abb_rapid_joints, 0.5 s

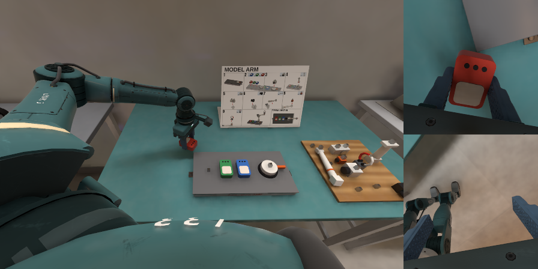R joints 48 87 -19 125 -73 115 -140, 296 -378 320, 0 0 -100, 0 -100 0, 110. L joints 84 59 -105 99 83 -71 -47, 449 314 64, 0 0 -100, -100 -3 0, 46. Torso joints 484. Base. Head 31 45. Camera 99 41 552, 61 36 -71, 51 -86 0
T_ROB_R: MoveAbsJ [48.5,87.5,-19.2,125.2,-73.5,114.7,-139.8], vmax, fine, tool0;
T_ROB_R: g_MoveTo 110.0;
T_ROB_L: MoveAbsJ [83.7,59.2,-104.6,99.0,83.3,-70.8,-46.8], vmax, fine, tool0;
T_ROB_L: g_MoveTo 45.6;
Set_torso [483.5];
Set_base [0.0,0.0,0.0];
Set_head [30.6,45.1];

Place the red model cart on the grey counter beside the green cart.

T_ROB_R: MoveAbsJ [48.4,87.6,-19.2,125.2,-73.5,114.6,-139.8], vmax, fine, tool0;
T_ROB_L: MoveAbsJ [81.7,55.8,-101.2,106.5,80.1,-74.3,12.4], vmax, fine, tool0;
T_ROB_L: g_MoveTo 43.5;
Set_base [0.0,-0.1,0.0];
